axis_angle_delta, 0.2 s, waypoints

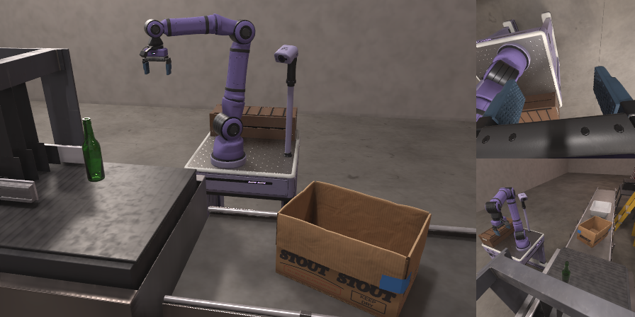R 390 -359 279, 0 0 -100, 0 -100 0, 94. Camera 2121 341 654, -90 -17 -41, -18 98 -1

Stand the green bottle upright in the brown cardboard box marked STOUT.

position: 1.6 0.0 -0.2; rotation: -0.21 -0.93 -0.32 3.1
